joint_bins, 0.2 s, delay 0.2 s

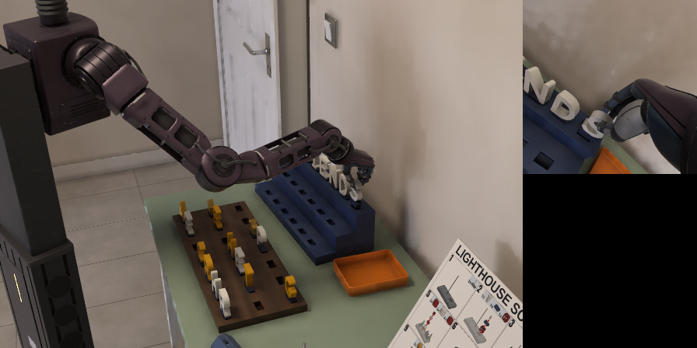R joints 26 38 -5 70 38 -55 6, 576 -406 192, 11 7 -99, 97 -23 9, 8, tips 13 28 104, 20 48 106, 5 48 106, -8 36 47, -18 35 43. Torso joints 807. Base. Camera -541 -1447 1063, 54 69 -48, 77 -64 -4

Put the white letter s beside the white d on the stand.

128 128 128 126 128 130 127 0 128 128 128 128 128 128 128 128 128 128 128 128 128 128 128 128 128 128 128
